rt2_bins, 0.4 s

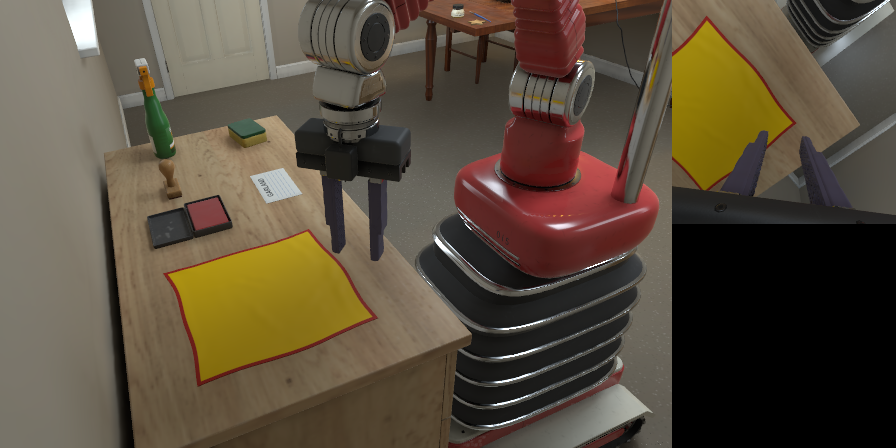R 551 246 986, 0 0 -100, -70 72 0, 43. Camera 769 758 1399, -29 -78 -56, -92 39 -6

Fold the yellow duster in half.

0 130 124 125 128 128 133 192
